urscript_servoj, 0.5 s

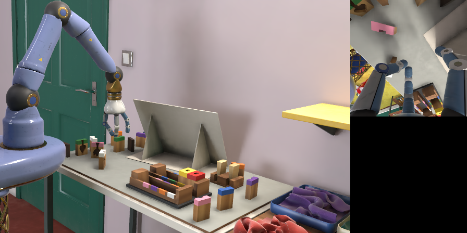R joints -11 21 -20 121 12 36 42, 451 -39 141, 5 0 -100, 52 -85 3, 46, tips 0 -11 146, 61 35 147, -9 5 147. Torso joints 575. Base. Camera -631 -1349 574, 73 65 -20, 68 -74 6
servoj([-0.1957, 0.3654, -0.3426, 2.1168, 0.2115, 0.6368, 0.7326])
rq_move(173)
set_thumb([0.000, -0.011, 0.146])
set_index([0.061, 0.035, 0.147])
set_middle([-0.009, 0.005, 0.147])
set_torso([0.575])
set_base([0.000, 0.000, 0.0000])

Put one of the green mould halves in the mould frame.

servoj([-0.3792, 0.5136, -0.3334, 1.9051, 0.2485, 0.6833, 0.9129])
set_middle([-0.009, 0.005, 0.146])
